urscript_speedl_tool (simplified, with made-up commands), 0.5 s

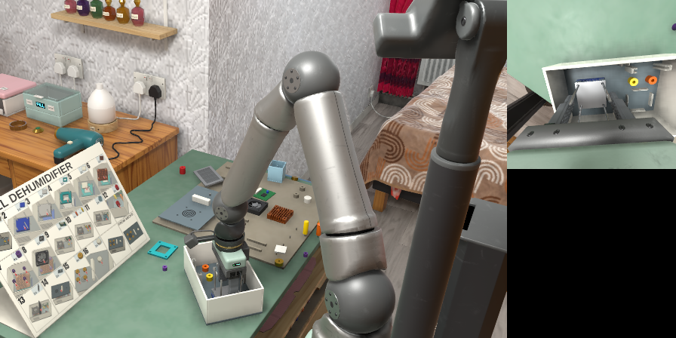R -20 868 1025, 0 100 0, -34 0 94, 66. Base. Camera 921, 2 47 88, 100 -5 0

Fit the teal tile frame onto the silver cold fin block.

speedl(in_tool([0.047, 0.106, -0.139, 0.00, 0.00, 0.38]), a=5)
rq_move(78)
set_base([0.000, 0.000, 0.000])
